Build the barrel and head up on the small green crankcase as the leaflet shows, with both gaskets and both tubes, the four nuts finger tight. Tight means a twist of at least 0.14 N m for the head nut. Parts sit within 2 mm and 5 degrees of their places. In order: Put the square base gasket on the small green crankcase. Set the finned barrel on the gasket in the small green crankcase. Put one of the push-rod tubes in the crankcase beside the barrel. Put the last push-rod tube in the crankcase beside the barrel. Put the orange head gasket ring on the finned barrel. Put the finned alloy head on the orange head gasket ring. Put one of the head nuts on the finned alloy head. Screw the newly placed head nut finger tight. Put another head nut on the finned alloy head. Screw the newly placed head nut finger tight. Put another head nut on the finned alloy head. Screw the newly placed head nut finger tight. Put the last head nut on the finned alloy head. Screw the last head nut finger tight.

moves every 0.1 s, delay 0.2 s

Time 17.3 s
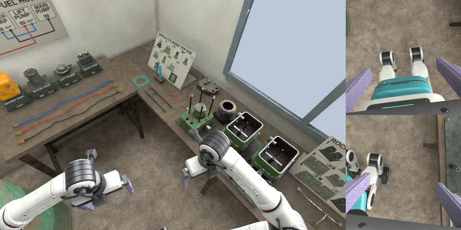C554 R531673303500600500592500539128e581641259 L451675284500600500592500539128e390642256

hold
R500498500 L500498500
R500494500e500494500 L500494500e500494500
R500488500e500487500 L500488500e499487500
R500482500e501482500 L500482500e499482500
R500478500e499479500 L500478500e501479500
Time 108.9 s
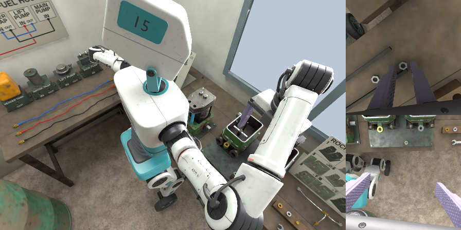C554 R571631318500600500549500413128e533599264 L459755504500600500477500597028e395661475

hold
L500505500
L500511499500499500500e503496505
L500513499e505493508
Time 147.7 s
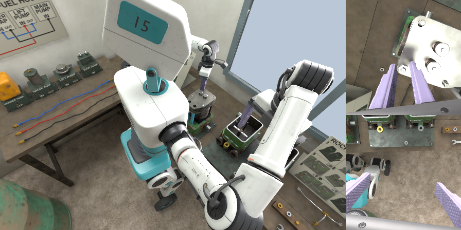C554 R571631318500600500549500413128e533599264 L550693438500600500463500407025e497639491

L500500500500477500500
L500500500500456500500
L500500500500446500500
L500500500500447500475
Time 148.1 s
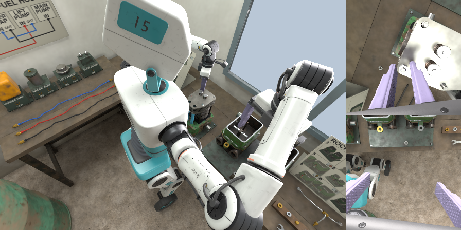C554 R571631318500600500549500413128e533599264 L550693438500600500496500400025e497639490

L500500500500456500500
L500500500500468500500
L500500500500483500500
hold
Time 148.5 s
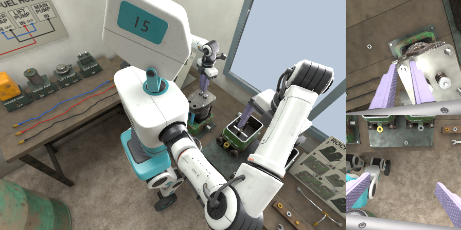C554 R571631318500600500549500413128e533599264 L550693438500600500554500416022e497637490

hold
hold
hold
L500500500500522500500e500500500
L500500500500541500500
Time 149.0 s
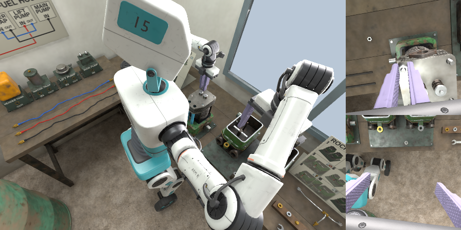C554 R571631318500600500549500413128e533599264 L550693438500600500559500419016e497637490

L500500500500530500500
L500500500500511500500
hold
hold
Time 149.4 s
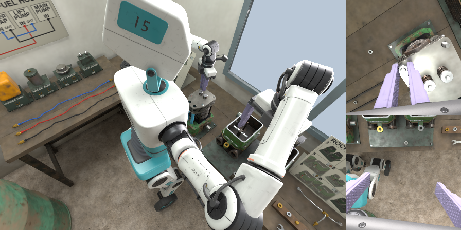C554 R571631318500600500549500413128e533599264 L550693438500600500526500404016e497638490

L500500500500522500500
L500500500500541500500
L500500500500530500500
hold
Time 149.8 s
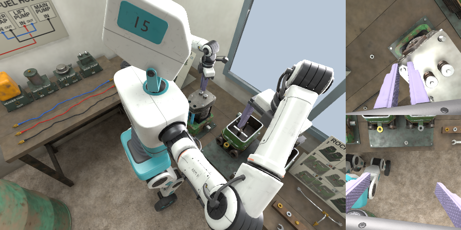C554 R571631318500600500549500413128e533599264 L550693438500600500490500400016e497639490

hold
L500500500500500500500
hold
L500500500500504500500
L500500500500522500500e500499500
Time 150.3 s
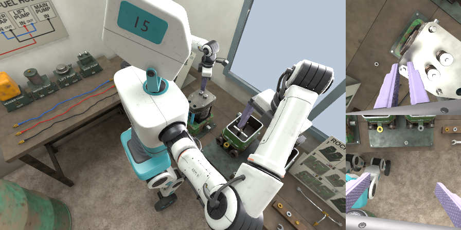C554 R571631318500600500549500413128e533599264 L550693438500600500487500401016e498639490

L500500500500538500500
L500500500500529500500
L500500500500511500500
hold
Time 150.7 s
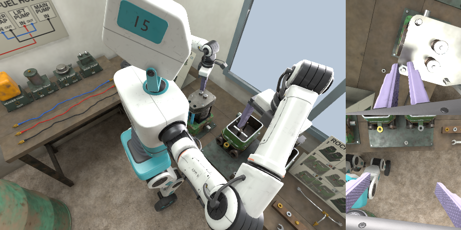C554 R571631318500600500549500413128e533598264 L550693438500600500449500414016e498640490

hold
L500500500500500500515
L500500500500500500509
hold
hold
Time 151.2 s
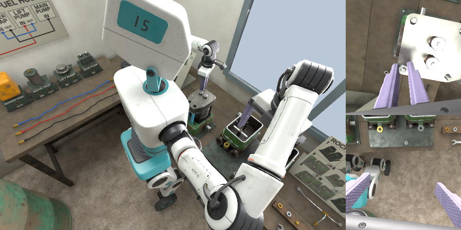C554 R571631318500600500549500413128e533598264 L550693438500600500449500414022e498640490

hold
hold
hold
hold
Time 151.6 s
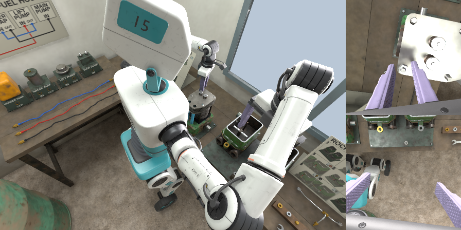C554 R571631318500600500549500413128e533598264 L550693438500600500449500414025e498640490

L500500500500496500500
L500500500500477500500
L500500500500456500500
L500500500500446500500e498492500
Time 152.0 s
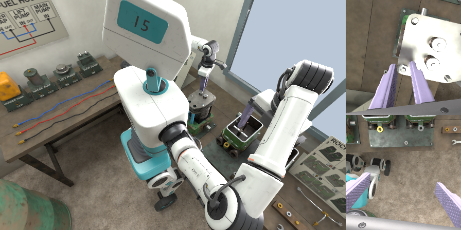C554 R571631318500600500549500413128e533598264 L550693438500600500462500408025e498640490

L500500500500447500475
L500500500500456500500
L500500500500468500500
L500500500500483500500
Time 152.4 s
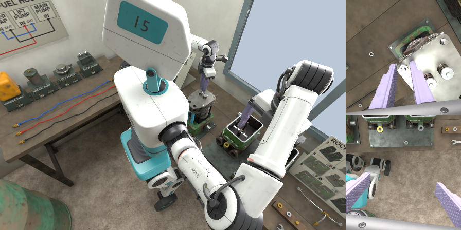C554 R571631318500600500549500413128e533599264 L550693438500600500541500409017e497637490

hold
hold
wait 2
L500500501500522500500
L500500501500541500500
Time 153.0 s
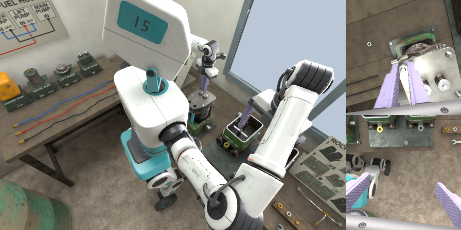C554 R571631318500600500549500413128e533598264 L550693438500600500549500413016e497637490

L500500501500530500500
L500500500500511500500
hold
hold
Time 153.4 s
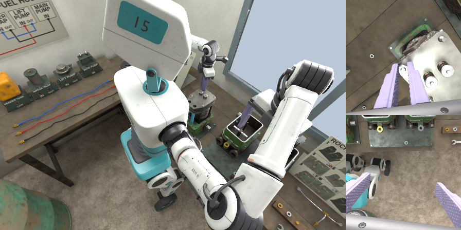C554 R571631318500600500549500413128e533598264 L550693438500600500511500401016e497638491

L500500500500522500500
L500500500500541500500
L500500500500530500500
L500500500500510500500
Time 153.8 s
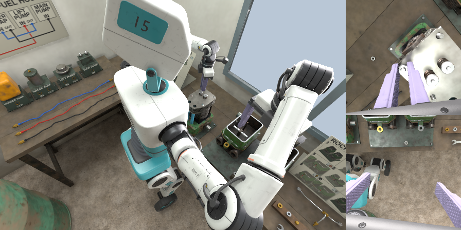C554 R571631318500600500549500413128e533599264 L550693438500600500480500402016e497640491

hold
L500500500500500500500
L500500500500503500500
L500500500500519500500
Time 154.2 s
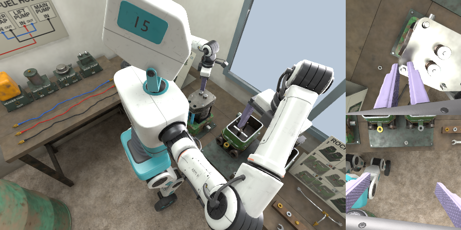C554 R571631318500600500549500413128e533598264 L550693438500600500471500404016e498640491

L500500500500532500500e500500500
L500500500500524500500
L500500500500509500500
hold
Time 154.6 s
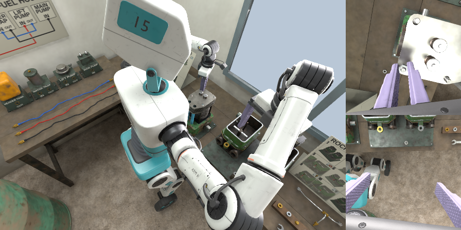C554 R571631318500600500549500413128e533598264 L550693438500600500442500418016e498640491

hold
L500500500500500500515
L500500500500500500509
hold
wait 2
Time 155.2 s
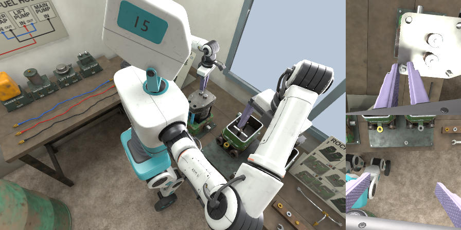C554 R571631318500600500549500413128e533598264 L550693438500600500441500419024e498640491

hold
L500500500500487500500
L500500500500465500500
L500500500500450500500
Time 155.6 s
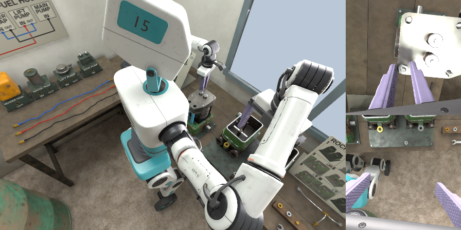C554 R571631318500600500549500413128e533598264 L550693438500600500447500415025e498640491

L500500500500446500500
L500500500500445500500e498492500
L500500500500444500500
L500500500500444500500
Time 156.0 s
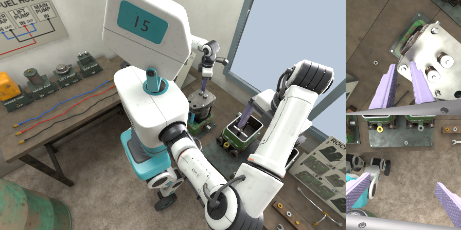C554 R571631318500600500549500413128e533599264 L550693438500600500513500401025e497638491

L501500500500445500500
L500500500500445500500
L500500500500445500500
L499500500500445500500e497493501
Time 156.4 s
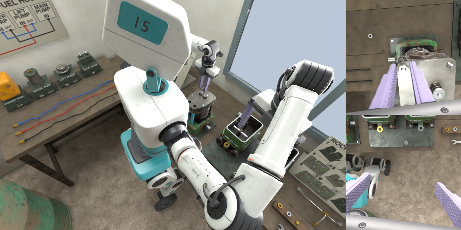C554 R571631318500600500549500413128e533599264 L550693438500600500582500443025e497636490

L500500500500445500500
L500500500500445499500
L500500500500444499500
L500500500500450500475e497492500
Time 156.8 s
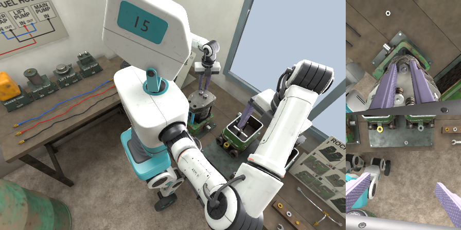C554 R571631318500600500549500413128e533598264 L550693438500600500594500533025e496633490

L500500500499462500500
L500500500500476500500
L500500500500490500500
L500500500500498500500
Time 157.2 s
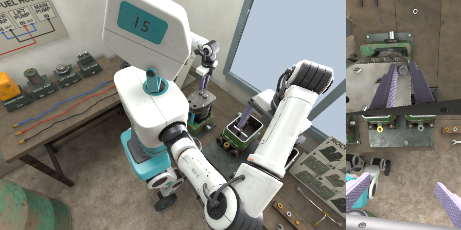C554 R571631318500600500549500413128e533599264 L550693438500600500563500578017e495631490

hold
hold
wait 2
L500500500500523500500
L500500500500546500500
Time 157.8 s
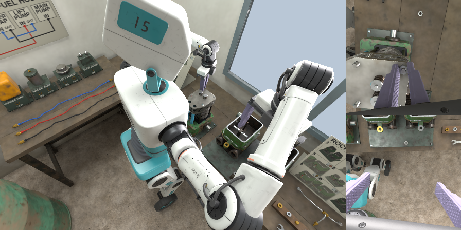C554 R571631318500600500549500413128e533599264 L550693438500600500562500578016e495631490

L500500500500554500500
L500500500500555500500
L500500500500555500500e501503500
L500500499500555500500
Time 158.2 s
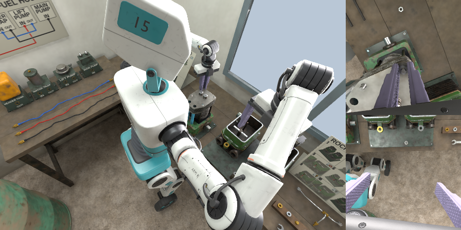C554 R571631318500600500549500413128e533599264 L550693438500600500598500519016e496634490

L500500499500555500500
L499500500500556500500
L499500500500556500500
L499500500500556500500
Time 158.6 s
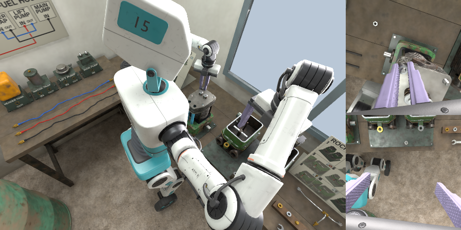C554 R571631318500600500549500413128e533599264 L550693438500600500581500441016e497636491

L499500500501556500500e502502499
L500500500501552500500
L500500501500533501500
L500500500500512501500
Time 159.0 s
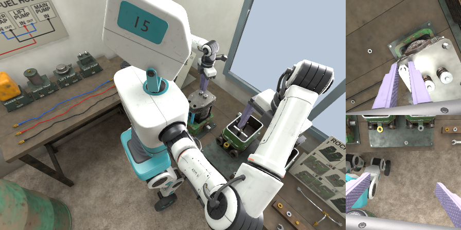C554 R571631318500600500549500413128e533598264 L550693438501600500513500401019e497638491

hold
hold
L500500500500500500514
L500500500500500500511
hold
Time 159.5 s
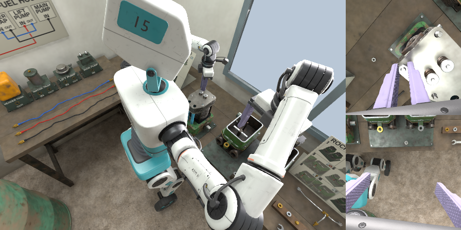C554 R571631318500600500549500413128e533598264 L550693438500600500502500400017e497638490

hold
hold
hold
hold
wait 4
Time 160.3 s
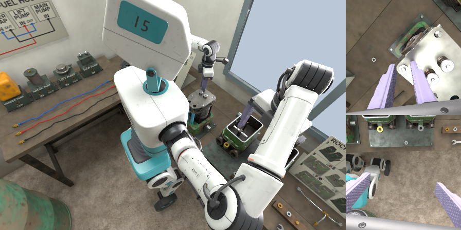C554 R571631318500600500549500413128e533598264 L550693438500600500502500400028e497638490

L499489501500499500500
L497479504500498500500
L489479516500496500500
L479488529500494500500
L473503536500493500500
